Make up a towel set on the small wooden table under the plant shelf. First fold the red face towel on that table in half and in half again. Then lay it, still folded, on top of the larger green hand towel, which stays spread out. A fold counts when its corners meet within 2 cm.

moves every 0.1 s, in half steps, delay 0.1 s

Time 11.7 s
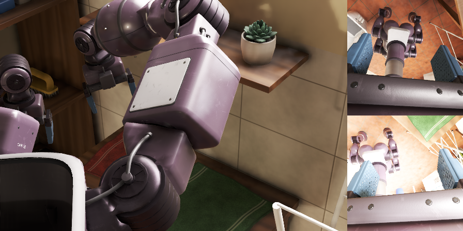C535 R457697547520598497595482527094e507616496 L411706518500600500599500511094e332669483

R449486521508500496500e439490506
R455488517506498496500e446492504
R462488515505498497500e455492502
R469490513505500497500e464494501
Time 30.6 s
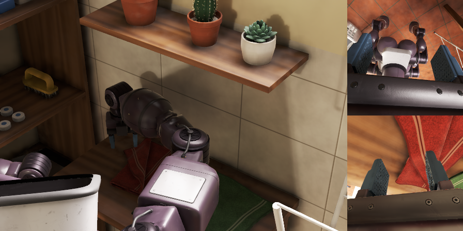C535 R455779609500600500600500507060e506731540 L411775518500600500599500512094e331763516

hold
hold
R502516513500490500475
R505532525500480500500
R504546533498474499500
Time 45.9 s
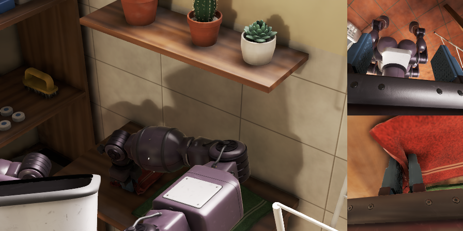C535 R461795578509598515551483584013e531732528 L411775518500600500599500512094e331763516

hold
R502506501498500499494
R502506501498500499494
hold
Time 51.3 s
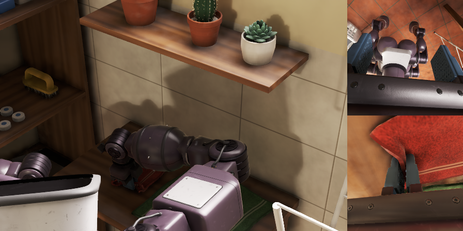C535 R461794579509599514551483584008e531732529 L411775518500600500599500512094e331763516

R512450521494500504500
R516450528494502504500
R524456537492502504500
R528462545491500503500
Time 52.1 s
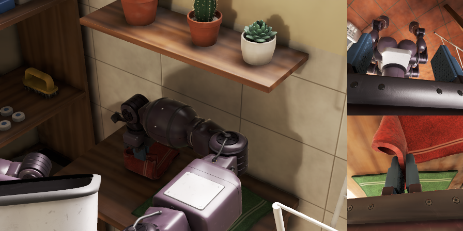C535 R471777594502600504552495585007e530726529 L411775518500600500599500512094e332763516

R533498553490500505500
R532506550492500506500
R529514547492500504500
R525524540492500504500
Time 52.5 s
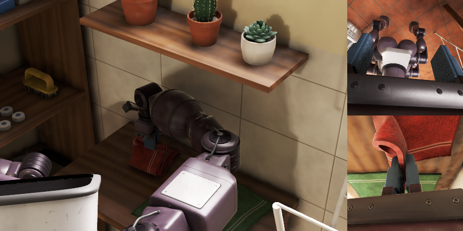C535 R477777605498600498552503585007e525727532 L411775518500600500599500512094e332763516

R521532534492500504500
R517538526495500503500
R510542516495500503500
R504536508
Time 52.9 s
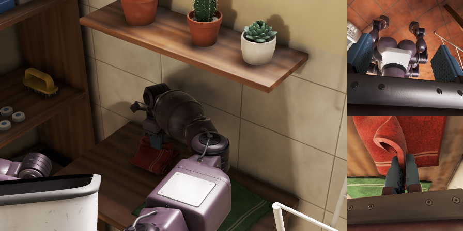C535 R481784611496600493552508585007e519731535 L411775518500600500599500512094e332763516

hold
hold
R500500500
hold
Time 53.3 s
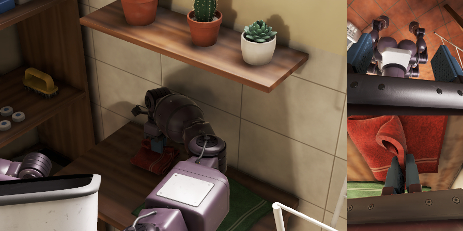C535 R482787612495600492552509585007e517733536 L411774518500600500599500512094e332763516

hold
hold
hold
R501506503
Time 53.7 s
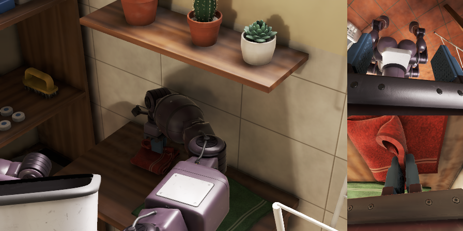C535 R482787612495600492552509585007e517734536 L411775518500600500599500512094e332763516

R503512505499500502527
R503510503
hold
hold
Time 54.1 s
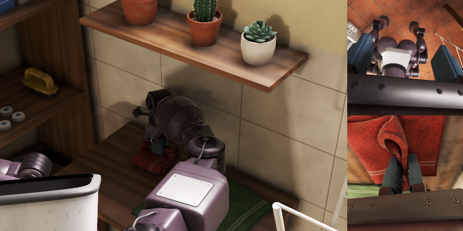C535 R482789612495600492552510585020e517734536 L411775518500600500599500512094e332763516

hold
hold
R500500500
R500482500
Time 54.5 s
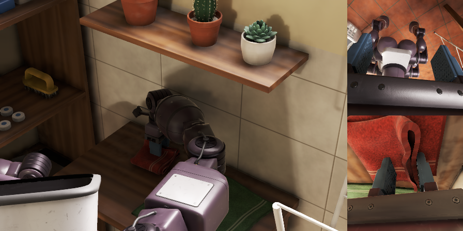C535 R482789612495600492552510585034e517734536 L411775518500600500599500512094e332763516

R500460500500502500500
R501442498500508500500e504466499
R503440497500516500540e509464497
R509454492499536502540
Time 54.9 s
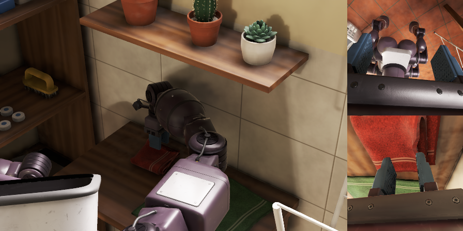C535 R482780612494600492555510583034e517731536 L411775518500600500599500512094e331763516

R514478488499558504540
R516492488498568506540
R515496486501570504540
R515500486501568504530e538494479
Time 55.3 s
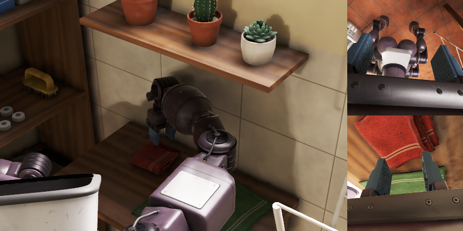C535 R485775610489599494582512555057e523728533 L411775518500600500599500512094e331763516

R517504487500568506500
R516504488498570506500
R517504487498570506500
R517506487499568504500
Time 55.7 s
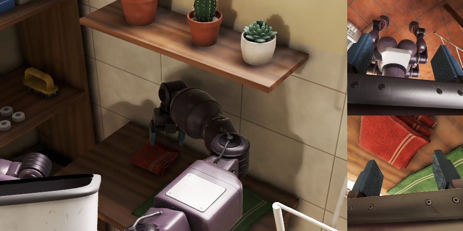C535 R488776607484599501598516509080e531727529 L411775518500600500599500512094e331763516

R519506487501568504500e533492475
R516506488501562504500e530490478
R514504490501554504500e525492481
R511504493499542504500
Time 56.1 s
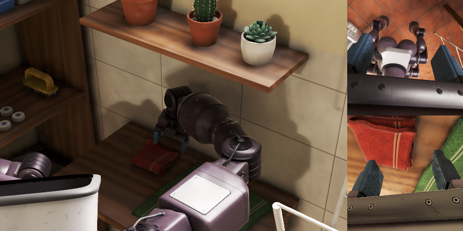C535 R492777605483598508592519465080e538726524 L411775518500600500599500512094e331763516

R508502494499528502500
R503500497499514502500
hold
hold
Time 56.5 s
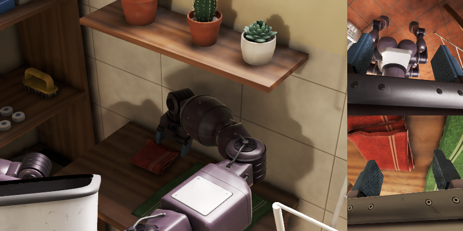C535 R493777604483598511584520449080e540726522 L411775518500600500599500512094e331763516

hold
R497498503501486498460
R494500506503472499500
R490504511503454497500
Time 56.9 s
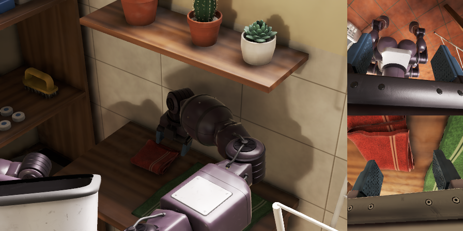C535 R493777604483598510587520454080e540726522 L411775518500600500599500512094e331763516

R491504516503442497500
R490502518504438495500 L500500500
R488502517504438495500e470502522
R488504517504438495500
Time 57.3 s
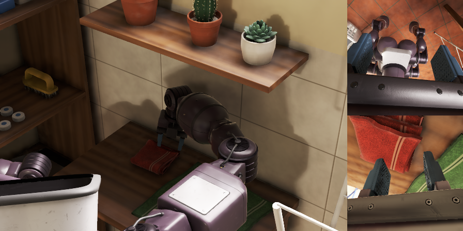C535 R491778607482598506598518492047e536728525 L411775518500600500599500512094e331763516

R488502517503436497500
R489506515503436497500
R490504518504436495500
R488504517504438495500
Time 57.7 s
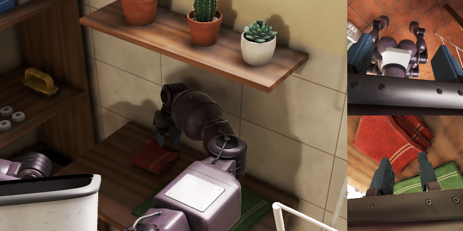C535 R488779611484599500592515537040e529729529 L411775518500600500599500512094e331763516

R488504517504438495500
R490510518504436495500e464502520
R490514518503438497500e465502518
R489528515503454497500
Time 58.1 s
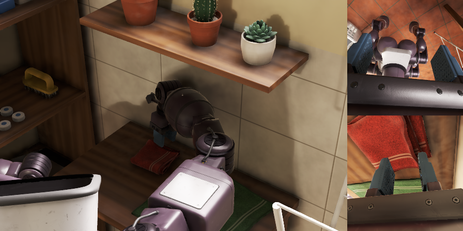C535 R486780614488599497567511574040e522730534 L411775518500600500599500512094e331763516

R490538511503472499500
R494548506501486498500
R499548504
R500542500
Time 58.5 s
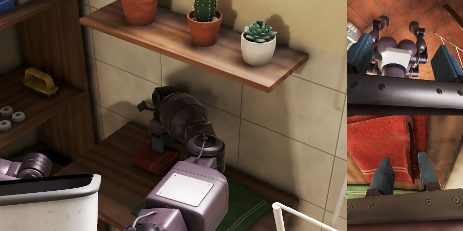C535 R484788616490599496552509585040e516734536 L411775518500600500599500512094e332763516

R503532499
R500516500
hold
hold
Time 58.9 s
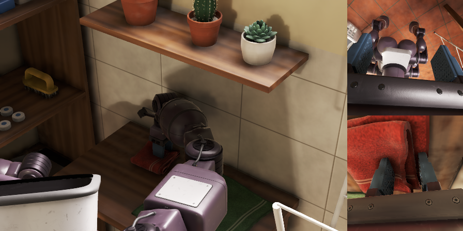C535 R485793616490599496552509585040e515737536 L411775518500600500599500512094e332763516

hold
R501504498500500500490
R501504498500500500490
R501504498500500500490
R500504500500500500491
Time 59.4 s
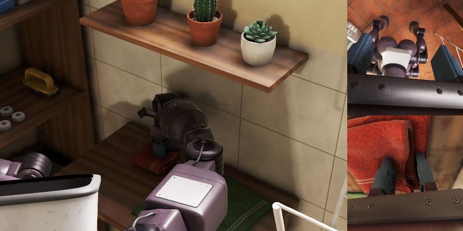C535 R484793616489599496552509585030e515737536 L411775518500600500599500512094e331763516

hold
hold
R500504500502500501490
R497504495502500501490
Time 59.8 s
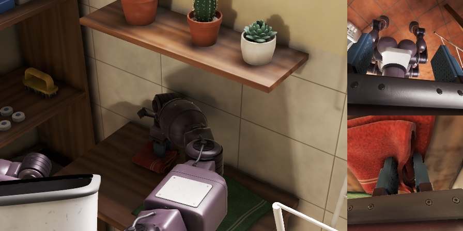C535 R484793616489599496552509585019e515737536 L411775518500600500599500512094e332763516

R497504491501500498495
R494504487
R492504487
hold
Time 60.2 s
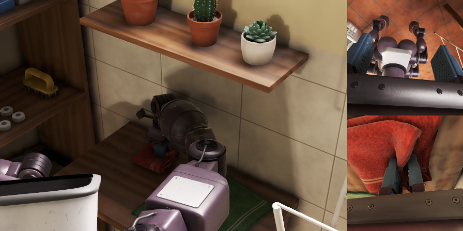C535 R483793614490599496552508585013e517737535 L411775518500600500599500512094e331763516

hold
hold
R499506497499500502493
R499504497499500502493
R500504500500500500493
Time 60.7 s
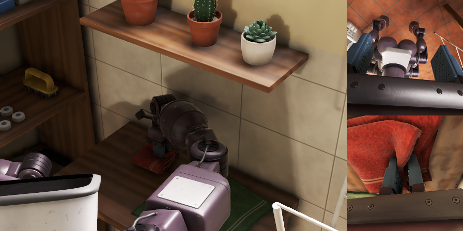C535 R483793614489599496552509585013e518737535 L411775518500600500599500512094e332763516

hold
R498506499500500500494
R500506500500500500495
R500506500500500500495
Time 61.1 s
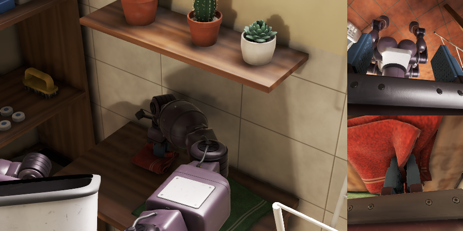C535 R483793614489599496552509585009e518737535 L411775518500600500599500512094e332763516

hold
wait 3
R500498500
R501490503
R502482507
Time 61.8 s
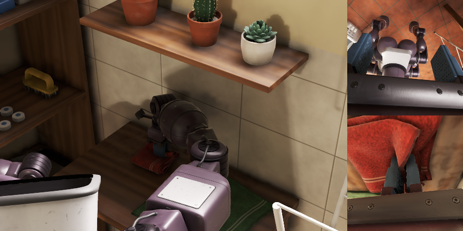C535 R483792614490599496552509585008e518737535 L411775518500600500599500512094e332763516

R501478509
R499480508
R500486506
R500492506
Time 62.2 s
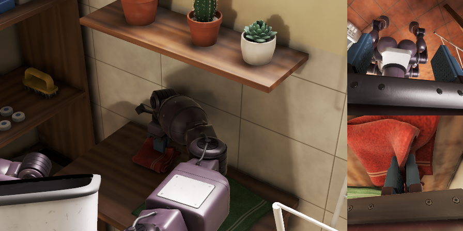C535 R483788615489599496552508585008e517735535 L411774518500600500599500512094e332763516

hold
R500500500
hold
R502504501
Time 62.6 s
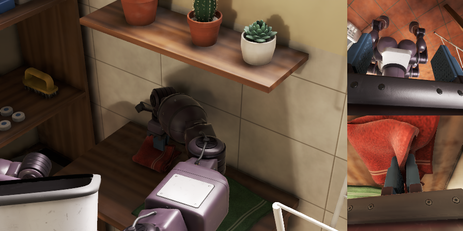C535 R483787616490599497552508585008e517735536 L411775518500600500599500512094e332763516

R499516502497502501500
R499528502
R499532502e489510503
R499528502500500500512e491506503
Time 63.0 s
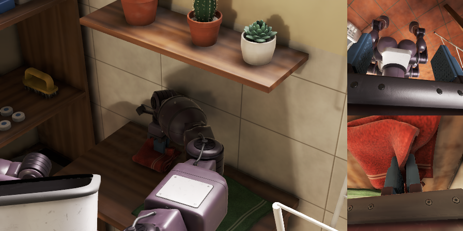C535 R483791616489599496552510585008e516736536 L411775518500600500599500512094e332763516

R500516500
hold
hold
hold
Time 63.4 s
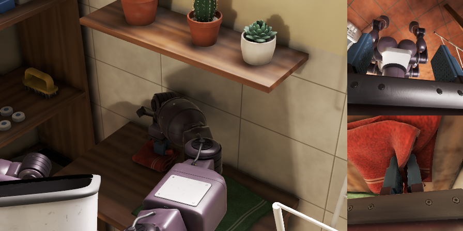C535 R483793616489599496552509585018e514736536 L411775518500600500599500512094e331763516

hold
R499506497497498501514
hold
R500506500500500500500
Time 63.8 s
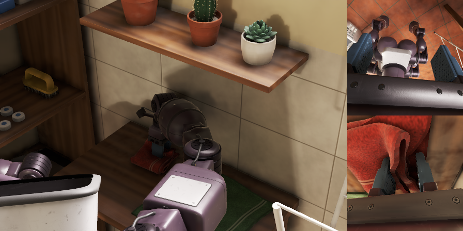C535 R483793616488599495552511585034e514737536 L411775518500600500599500512094e331763516

hold
hold
hold
R500498500
R500488500500500500506
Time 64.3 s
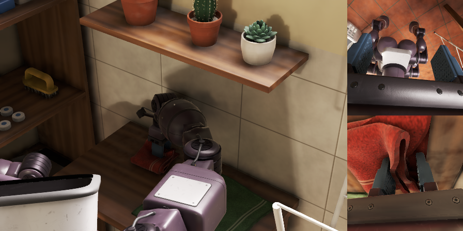C535 R483793616489599495552510585034e514737536 L411775518500600500599500512094e331763516

R500478500503500497500
R500470500506500494500
R504462501509500490500
R506464502509500490500
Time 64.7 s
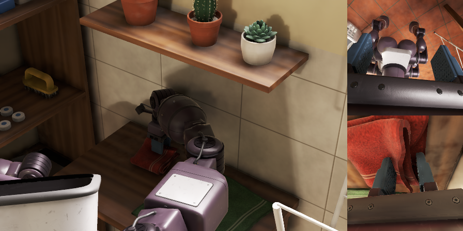C535 R483788616491600498552506585039e516735536 L411775518500600500599500512094e331763516

R506478502
hold
hold
hold
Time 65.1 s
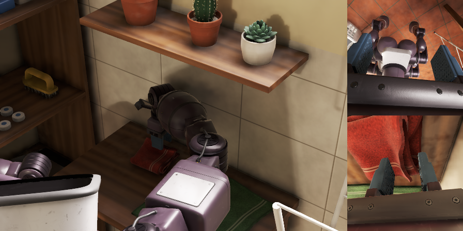C535 R484784617495600501552502585040e518732535 L411775518500600500599500512094e331763516

hold
hold
R500500500
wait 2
R499514502501500496500
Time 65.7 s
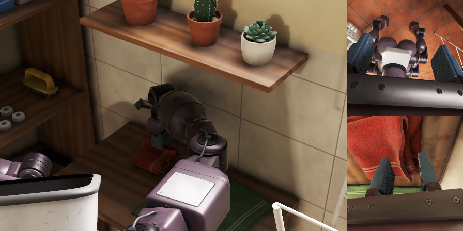C535 R484784617495600501552502585040e518732535 L411775518500600500599500512094e331763516

R499528504502500494500
R497534503
R499526502
hold
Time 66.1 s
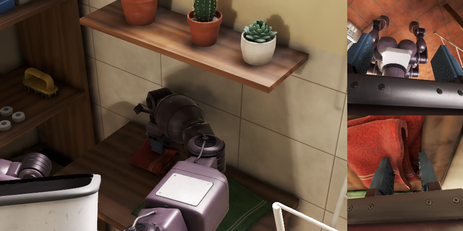C535 R484789617497600502552500585040e516734536 L411775518500600500599500512094e331763516

R501504498
hold
R500502500498500499486
hold
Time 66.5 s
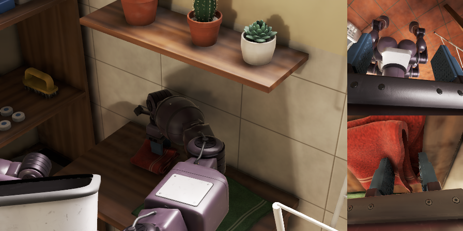C535 R484790617497600502552500585040e516734536 L411775518500600500599500512094e331763516

R498500499500500500500
hold
hold
hold
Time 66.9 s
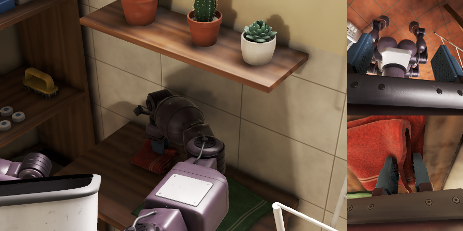C535 R484790617497600502552500585026e516734536 L411775518500600500599500512094e331763516

hold
hold
R499500497500500500490
R496500494500500500490
R495500490500500500496
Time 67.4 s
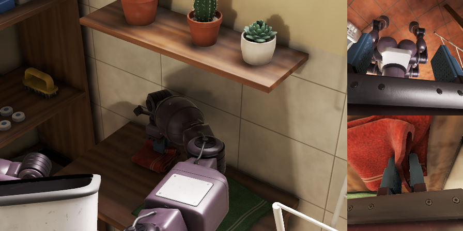C535 R484790617497600502552500585016e516734536 L411775518500600500599500512094e331763516

R494500487
R495500490
hold
hold
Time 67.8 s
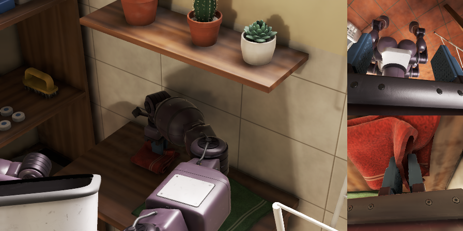C535 R482790615497600502552500585013e518734535 L411775518500600500599500512094e331763516

R500502500500500500493
R500500500500500500493
R500498500500500500495
R498488499500500500495
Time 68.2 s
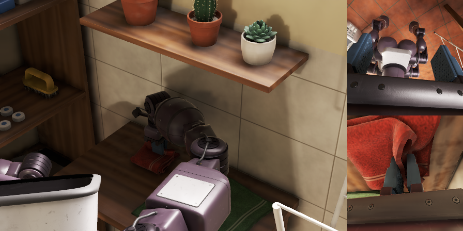C535 R482790615497600502552500585009e518734535 L411775518500600500599500512094e331763516

R498478499
R497468501
R499466504e499478502
R499472504
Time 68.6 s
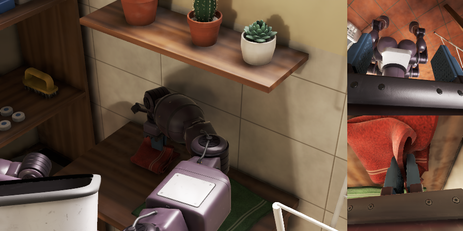C535 R482785615497600502552500585009e519733535 L411775518500600500599500512094e331763516

R497480501
R498490499
hold
hold
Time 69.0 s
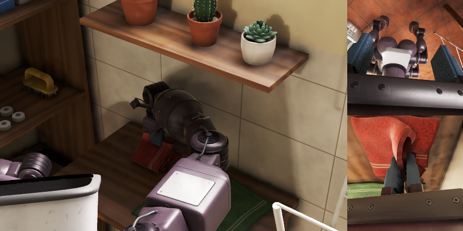C535 R482782615497600502552500585009e519730535 L411775518500600500599500512094e332763516

hold
R501506503
R502514507
R502518507
R500516506500500500510
